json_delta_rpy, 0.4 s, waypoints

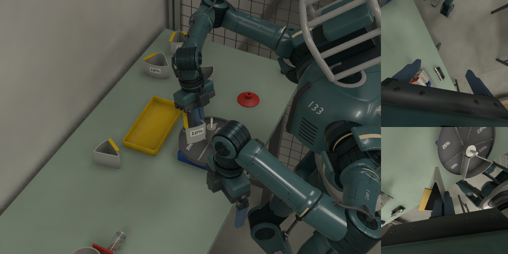R 398 -74 235, -13 21 -97, -84 -55 0, 3. L 401 299 346, 0 -1 -100, -33 94 -1, 110. Base. Camera 610 1084 1390, -11 -70 -71, -99 15 1

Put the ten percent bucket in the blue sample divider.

{"right": {"position": {"x": -45.3, "y": -52.4, "z": 25.3}, "rotation": {"roll": 0.0, "pitch": 0.3, "yaw": 35.8}, "grip": 0.00}, "left": {"position": {"x": -0.1, "y": 0.0, "z": 0.1}}, "base": {"forward": -0.7, "left": 0.4, "turn_left": 0.0}}
